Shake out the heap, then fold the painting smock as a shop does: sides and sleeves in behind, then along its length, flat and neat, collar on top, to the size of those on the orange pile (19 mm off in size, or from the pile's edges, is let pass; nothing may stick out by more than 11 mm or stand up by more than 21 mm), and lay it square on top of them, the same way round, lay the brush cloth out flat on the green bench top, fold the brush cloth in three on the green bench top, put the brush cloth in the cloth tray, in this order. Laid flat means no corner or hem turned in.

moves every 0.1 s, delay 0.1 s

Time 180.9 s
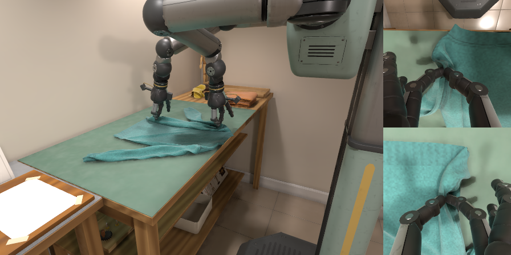C521 R459584508482595524532483593000t500489645i523577645m500505647r477578645e537482509 L528585482509598515446518418000t500502644i523414642m500491647r477422645e483487415

R499508494 L501507497
R500504497
L502501499
R502499500
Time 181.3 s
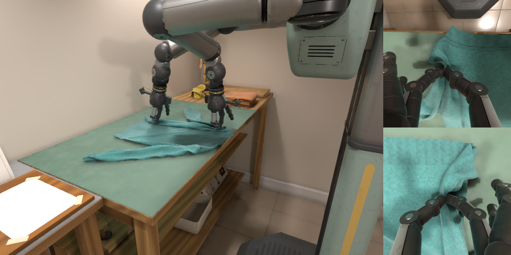C521 R458588506482595524532483593000t500489645i523577645m500505647r477578645e536486506 L528588481509598516446518418000t500502644i523414642m500491647r477422645e483489415

hold
hold
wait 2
R502499501
hold
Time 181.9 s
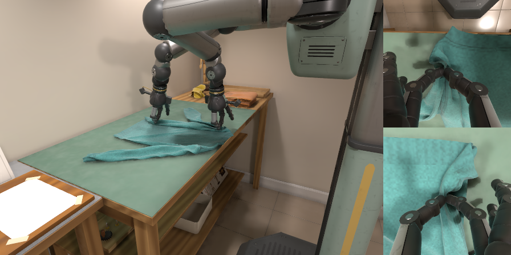C521 R459588506482595524532483593000t500489645i523577645m500505647r477578645e536486506 L528588481509598515446518418000t500502644i523414642m500491647r477422645e483489415

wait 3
Rt500526484i500503499m500462472r500502499 Lt500477484i500498499m500539472r500498499
Rt500510493i500510496m500484488r500512494 Lt500496494i500493495m500519488r500488494
Rt500489499i500517491m500512498r500520488 Lt500517500i500489492m500492498r500484491
Rt500482500i500519488m500523500r500516490 Lt500523501m500481500r500481488
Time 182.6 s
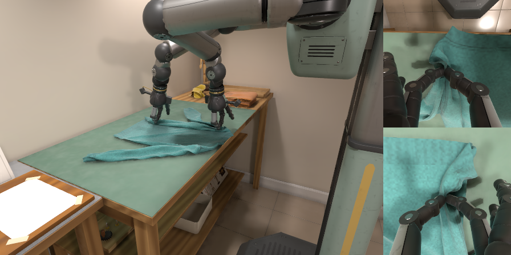C521 R459588506482595524532483593000t500488645i523580644m500505647r477581644e536485506 L528588481509598516446518418000t500503644i523411640m500491647r477419643e483489415

Rt500479501i500515490m500526501r500511492 Lt500528501i500492493m500479500r500485489
Rt500486501i500511492m500518502r500509493 Lt500519501m500484501r500490492
Rt500494500m500507500 Lt500510500m500494500
Rm500501500 Lt500502500i500495496
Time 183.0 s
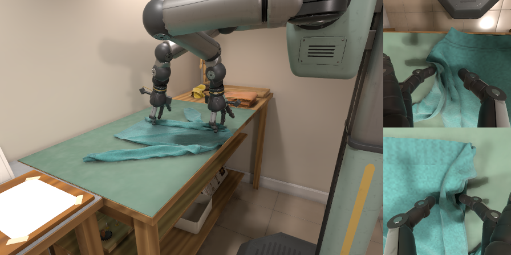C521 R459588506482595524532483593041t500471645i523602630m500529646r477601631e536485506 L528588481509598516446518418040t500529645i523406636m500471646r477399630e483489414

Rm500499500 L501499500500500501500i500495496m500501500
Ri500502498 Lr500499500
Li500496497
Li500496497
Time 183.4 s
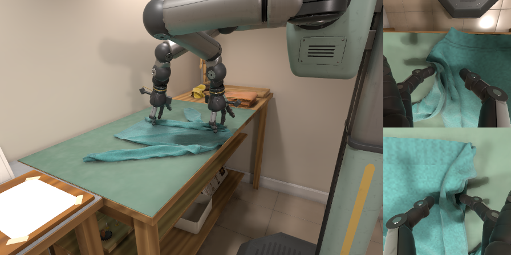C521 R459588506482595524532483593041t500470645i523601631m500529646r477601630e536485506 L528588481509598516446518418041t500530645i523403634m500472646r477397629e483489415

Li500496496
Li500497497
Li500496497
hold
hold
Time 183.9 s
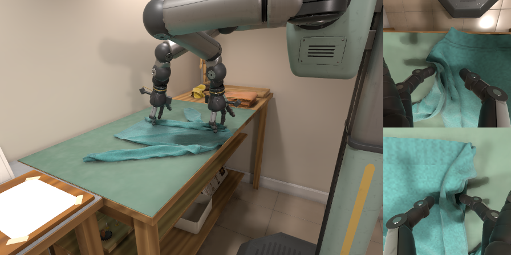C521 R459588506482595524532483593041t500470645i523601631m500528646r477601630e536485506 L528588481509598516446518418040t500530645i523400631m500472646r477397629e483489415

Li500499499
hold
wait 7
R502493501 L501493500
R502486502 L501487500
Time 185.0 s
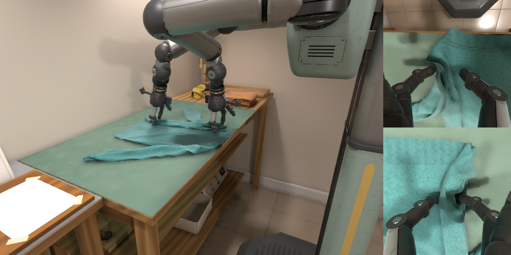C521 R459588506482595524532483593041t500470645i523601631m500528646r477601630e536485506 L528588481509598515446518418040t500530645i523398629m500472646r477397629e483489415

R502483502 L501485500
R502484501 L501484500
R502485501 L500484500e499488499
R503485502500501500500 L500484499
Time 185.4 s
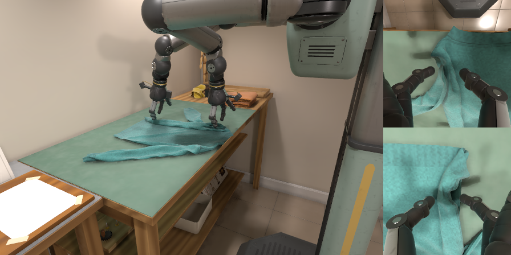C521 R459581507482595524532483593041t500470645i523601631m500528646r477601630e537481508 L528581482508598516446518418040t500530645i523398629m500472646r477397629e483485414

R508484506498506501500 L499484497499505501500
R514485511496512502500 L497485495499510502500
R516484514495515502500 L495486494498511502500
R516485514495515502500 L494486494498511502500
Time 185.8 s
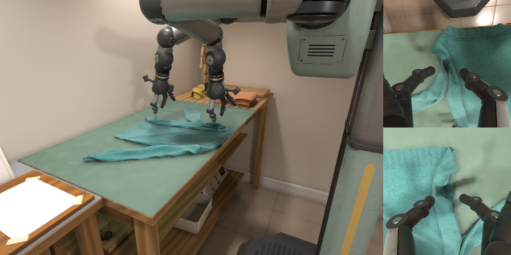C521 R462576509482596523541486590041t500470645i523601631m500528646r477601630e539476515 L527576480508599514440516422040t500530645i523398629m500472646r477397629e482480413

R515486513495515502500 L494485493498512502500
R516485513495515502500 L494485493498512502500
R516485513495515502500 L494486493498511502500
R516486514495515501500 L494486493498511502500
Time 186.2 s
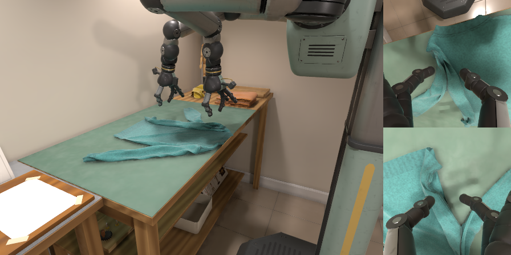C521 R468570515484597519561495579041t500470645i523601631m500528646r477601630e544472526 L524569477507599510427512433040t500530645i523398629m500472646r477397629e482474412

R516486514496514501500 L494486494499511502500e501484496
R516485514496515502500 L494486493499512502500
R515485513495515502500e514491517 L494486493498512502500
R516485513495515502500e513486515 L494485493498511502500
